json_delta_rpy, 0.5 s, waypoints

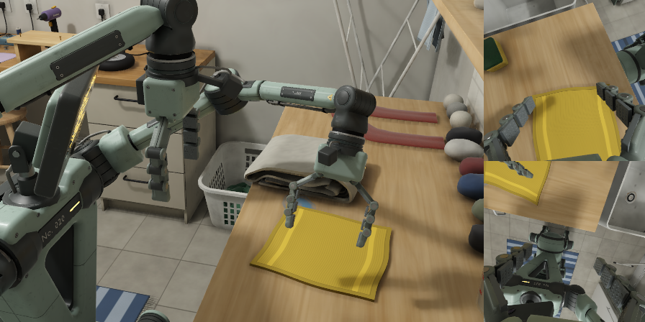R 398 -86 268, 0 0 -100, 0 -100 0, 116. L 618 45 106, -10 -43 -90, -99 12 5, 116. Camera 628 -669 629, -20 86 -47, 97 23 2

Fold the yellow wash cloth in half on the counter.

{"right": {"position": {"x": 0.3, "y": -0.4, "z": 0.0}, "rotation": {"roll": 0.1, "pitch": 0.0, "yaw": -0.1}}, "left": {"position": {"x": 20.0, "y": 72.1, "z": 15.1}, "rotation": {"roll": 25.7, "pitch": -5.6, "yaw": -5.1}}}
